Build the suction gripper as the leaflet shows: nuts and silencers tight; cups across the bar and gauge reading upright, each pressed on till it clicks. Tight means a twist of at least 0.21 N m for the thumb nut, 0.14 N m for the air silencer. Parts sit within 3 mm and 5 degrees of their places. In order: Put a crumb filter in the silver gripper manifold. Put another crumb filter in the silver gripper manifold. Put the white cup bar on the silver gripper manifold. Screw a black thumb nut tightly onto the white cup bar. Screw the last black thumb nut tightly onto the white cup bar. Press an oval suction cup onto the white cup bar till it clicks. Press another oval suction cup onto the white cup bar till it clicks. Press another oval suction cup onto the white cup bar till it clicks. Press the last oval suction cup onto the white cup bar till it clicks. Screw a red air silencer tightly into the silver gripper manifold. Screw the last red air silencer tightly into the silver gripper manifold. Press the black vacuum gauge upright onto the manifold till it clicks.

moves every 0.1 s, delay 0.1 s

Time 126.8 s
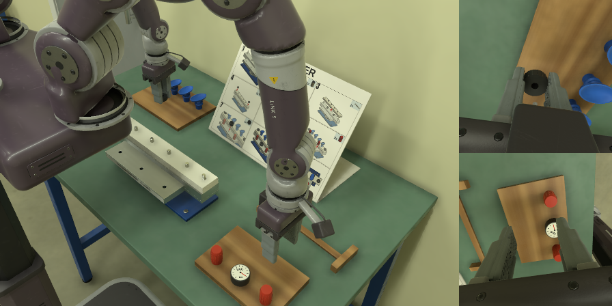C541 R524670377500600500430500428050e502546383 L448692536500600501556499583028e425574515

L505475466
L506478462
L506480461
L506480461
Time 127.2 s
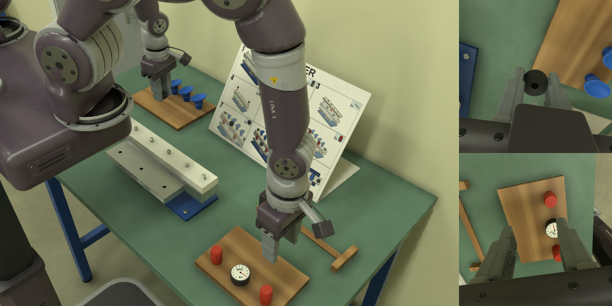C541 R524670376500600500430500428050e502546383 L451682521500600501556499583028e427562506

L506479460
L506479460
L508480460
L509483460
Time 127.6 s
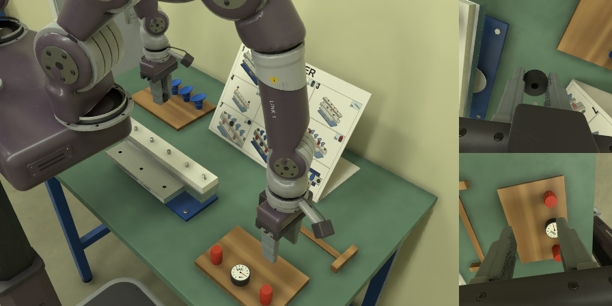C541 R524670376500600500430500428050e502546383 L455672502500600501556499583028e429551491

L511489461
L514494461
L517497461
L518498460
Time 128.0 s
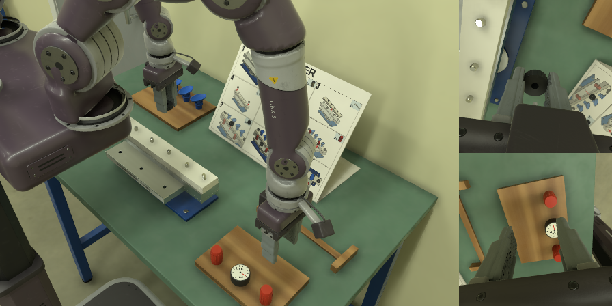C541 R524670376500600500430500428050e502546383 L460669487499600501556500583028e431548482

L519499459
L520499459
L520499459
L520500459
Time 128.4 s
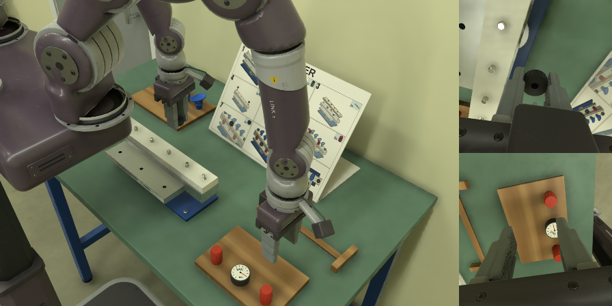C541 R524670376500600500430500428050e502546383 L470669468499600501556500583028e435551468

L519501459
L518501458
L518501458
L518500460
